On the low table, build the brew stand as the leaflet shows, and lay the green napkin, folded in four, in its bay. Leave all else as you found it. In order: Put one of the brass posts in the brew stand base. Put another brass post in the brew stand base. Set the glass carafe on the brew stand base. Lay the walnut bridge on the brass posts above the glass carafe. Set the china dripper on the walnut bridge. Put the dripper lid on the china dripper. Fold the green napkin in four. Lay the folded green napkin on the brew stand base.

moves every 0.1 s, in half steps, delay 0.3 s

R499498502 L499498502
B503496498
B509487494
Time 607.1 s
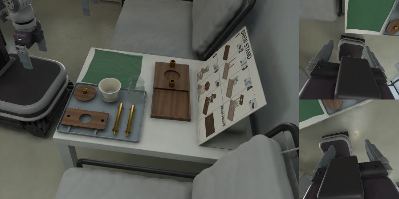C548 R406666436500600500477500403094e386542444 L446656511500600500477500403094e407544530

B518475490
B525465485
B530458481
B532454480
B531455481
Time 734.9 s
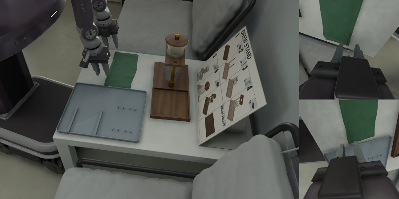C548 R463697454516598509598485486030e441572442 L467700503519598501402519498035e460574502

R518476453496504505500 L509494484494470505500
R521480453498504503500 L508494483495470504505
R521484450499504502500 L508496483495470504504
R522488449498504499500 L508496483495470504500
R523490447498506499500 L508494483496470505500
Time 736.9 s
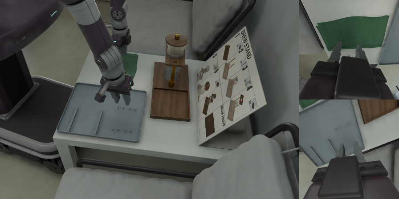C548 R488684404518597518595488471030e444568398 L479700484501600500467500406049e470573486

R515492471512500497500 L505522494498484499500
R511494479510500497500 L501522498498490499500
R508496486507502498500 L500518500500494500500
R506498492 L498510499
hold
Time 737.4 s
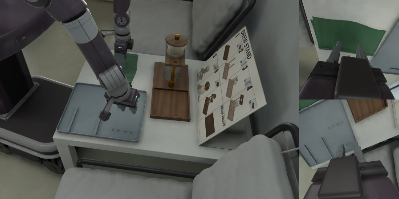C548 R494682394521593532594489469030e444572388 L480704481500600500489500401049e471578483

hold
hold
R497498500
hold
L500506500
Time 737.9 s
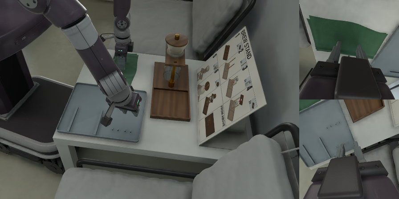C548 R495682393522592533594489468030e444573387 L480706481500600500491500400049e472580483

L500512500
L497518500
L497522500
L497516500
L499508502
L499504502
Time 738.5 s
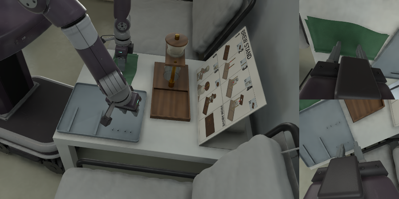C548 R495682393522592533594489468030e444573387 L480710481499600500491500400049e472584483

hold
hold
hold
L498500499
L500504500
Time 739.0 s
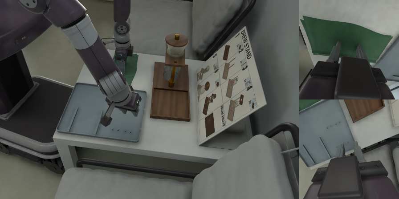C548 R495682393522592533594489468030e444573387 L480712481500600500491500400049e472585483

L500506500
L499504502
hold
hold
hold
L498500499
